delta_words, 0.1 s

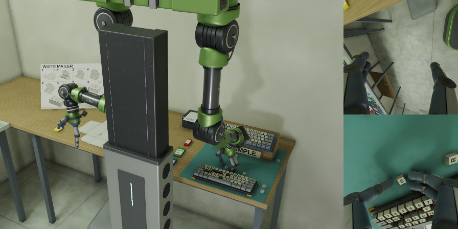R 275 1128 1561, 0 100 -1, 62 -1 -78, 28, tips 0 -23 129, 12 22 131, -12 22 131. L -516 957 1604, -33 93 14, 67 33 -67, 126, tips 0 75 145, 12 -74 147, -12 -74 147. Base. Camera 1933, 0 47 89, 100 0 0

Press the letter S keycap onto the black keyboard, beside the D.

R down 2 close 1t500499501i500499500m500499500 L right 0 tipaway 0 B500500500
